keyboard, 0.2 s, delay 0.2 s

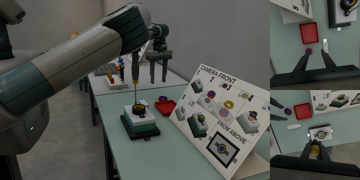R 0 280 862, 0 100 0, -3 0 -100, 29. L 123 373 1061, 0 100 0, -95 0 -30, 56. Base. Camera 511, 0 37 93, 100 1 0

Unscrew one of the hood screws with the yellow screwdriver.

R> f1 w1 e22 x9
